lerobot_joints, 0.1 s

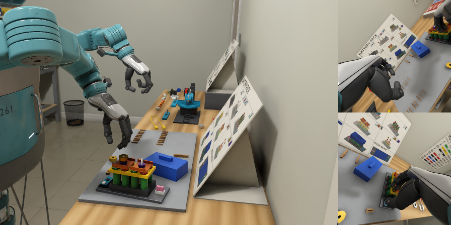R joints 116 3 -108 109 74 -94 134, 441 -3 121, 0 0 -100, 88 -48 0, 33, tips 15 23 124, 23 70 125, 6 71 125. L joints 124 75 -103 133 76 -68 48, 437 266 198, -1 0 -100, -97 25 1, 12, tips 18 -28 107, 18 -66 108, 6 -44 74. Torso joints 281. Camera 700 -760 442, -14 95 -28, 99 15 2
{"right_j1.pos": 115.6, "right_j2.pos": 2.8, "right_j3.pos": -107.7, "right_j4.pos": 108.9, "right_j5.pos": 73.9, "right_j6.pos": -94.4, "right_j7.pos": 134.0, "right_grip.pos": 34, "right_thumb_x.pos": 14.8, "right_thumb_y.pos": 22.8, "right_thumb_z.pos": 124.2, "right_index_x.pos": 23.5, "right_index_y.pos": 70.2, "right_index_z.pos": 124.9, "right_middle_x.pos": 6.1, "right_middle_y.pos": 70.7, "right_middle_z.pos": 125.0, "left_j1.pos": 123.7, "left_j2.pos": 75.4, "left_j3.pos": -102.8, "left_j4.pos": 133.4, "left_j5.pos": 76.3, "left_j6.pos": -68.2, "left_j7.pos": 47.5, "left_grip.pos": 12, "left_thumb_x.pos": 17.6, "left_thumb_y.pos": -27.8, "left_thumb_z.pos": 106.6, "left_index_x.pos": 17.9, "left_index_y.pos": -65.7, "left_index_z.pos": 108.2, "left_middle_x.pos": 6.4, "left_middle_y.pos": -43.5, "left_middle_z.pos": 73.8, "t1.pos": 280.8}

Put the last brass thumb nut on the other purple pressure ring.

{"right_j1.pos": 114.8, "right_j2.pos": 2.0, "right_j3.pos": -108.2, "right_j4.pos": 111.6, "right_j5.pos": 69.6, "right_j6.pos": -91.0, "right_j7.pos": 129.9, "right_grip.pos": 34, "right_thumb_x.pos": 14.9, "right_thumb_y.pos": 22.5, "right_thumb_z.pos": 124.2, "right_index_x.pos": 23.5, "right_index_y.pos": 70.3, "right_index_z.pos": 124.9, "right_middle_x.pos": 6.0, "right_middle_y.pos": 70.5, "right_middle_z.pos": 125.0, "left_j1.pos": 123.7, "left_j2.pos": 75.4, "left_j3.pos": -102.8, "left_j4.pos": 133.4, "left_j5.pos": 76.3, "left_j6.pos": -68.2, "left_j7.pos": 47.6, "left_grip.pos": 12, "left_thumb_x.pos": 17.6, "left_thumb_y.pos": -27.9, "left_thumb_z.pos": 106.6, "left_index_x.pos": 17.9, "left_index_y.pos": -65.0, "left_index_z.pos": 108.2, "left_middle_x.pos": 6.4, "left_middle_y.pos": -43.6, "left_middle_z.pos": 73.7, "t1.pos": 280.8}
